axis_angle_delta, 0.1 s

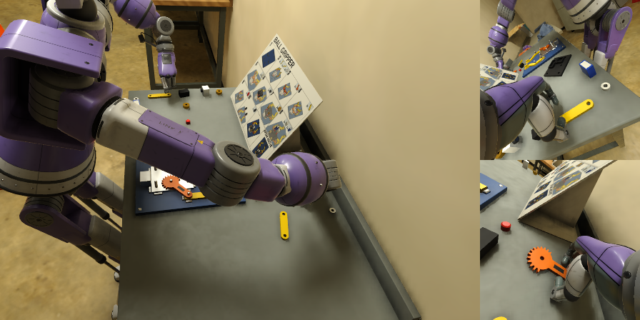R 598 -150 835, 0 0 -100, 35 94 0, 16, tips 17 25 106, 17 68 107, 6 44 74, -10 40 66. L 224 391 872, 0 0 -100, -7 100 0, 17, tips 17 -24 107, 17 -70 107, 6 -44 74, -10 -41 66. Base. Camera 212 -702 1575, 22 68 -70, 97 -21 10

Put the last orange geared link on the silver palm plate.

right position: 0.0 0.0 -0.1; rotation: -0.81 0.23 -0.54 0.1; gripper: 1.5; thumb: 0.0 0.2 0.0; index: 0.0 -0.2 0.1; ring: 0.0 0.0 -0.1
left position: 0.0 0.0 0.0; gripper: 1.8; thumb: 0.0 -0.1 0.0; index: 0.0 0.0 0.0; middle: 0.0 0.0 0.0; ring: 0.0 0.0 -0.1
